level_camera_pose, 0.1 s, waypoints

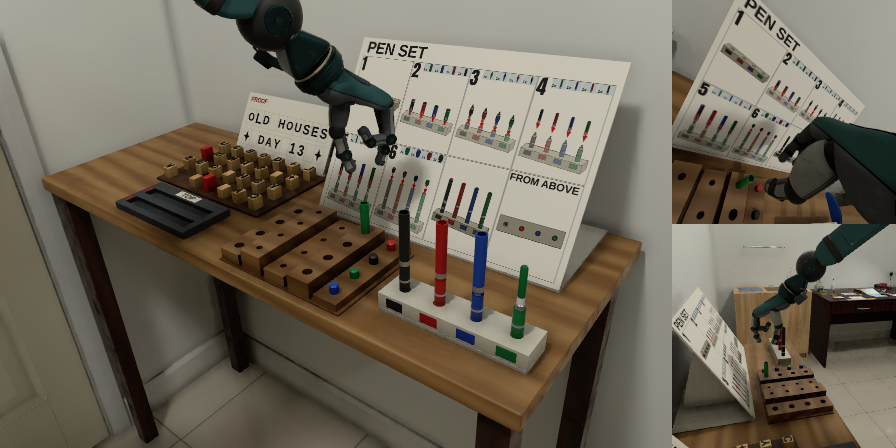R 21 306 732, 2 100 0, 92 -2 38, 17, tips 15 24 124, 15 69 126, 6 44 74. Camera 1257, -3 48 87, 100 7 0
R505577433502600500592498538017t500500500i500500500m500500500

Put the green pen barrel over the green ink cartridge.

R504585435502600500593498538017
